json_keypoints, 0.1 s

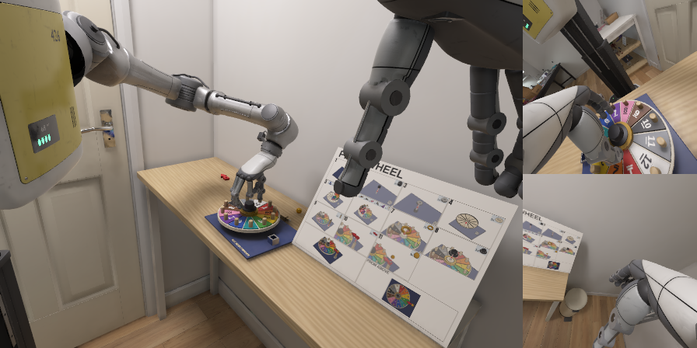R 514 -333 439, 0 0 -100, 100 0 0, 104, tips 9 -10 133, 25 112 135, 7 113 135, -11 113 131. L 479 319 91, 0 0 -100, 83 55 0, 65, tips 12 -11 134, 26 -92 135, 7 -92 136, -11 -43 71. Base. Camera 359 -524 519, 17 91 -38, 99 -16 5
{"right": {"points": [514.7, -333.0, 558.5, 452.5, -332.9, 438.7, 576.2, -332.8, 438.4], "thumb": [8.8, -10.0, 133.1], "index": [24.9, 112.2, 134.9], "middle": [6.5, 112.7, 135.3], "ring": [-11.4, 113.1, 131.3]}, "left": {"points": [479.0, 318.6, 210.7, 514.4, 342.2, 90.7, 443.5, 294.9, 90.7], "thumb": [12.0, -10.6, 134.1], "index": [25.8, -91.9, 135.4], "middle": [6.8, -92.3, 135.5], "ring": [-10.6, -43.3, 71.3]}, "base": [0.0, 0.0, 0.000]}

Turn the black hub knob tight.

{"right": {"points": [514.5, -333.1, 558.3, 452.4, -333.0, 438.5, 576.1, -333.0, 438.1]}, "left": {"points": [479.8, 318.4, 226.1, 514.8, 342.0, 106.0, 444.1, 294.8, 106.3], "index": [25.8, -91.8, 135.4], "ring": [-10.6, -43.2, 70.8]}}
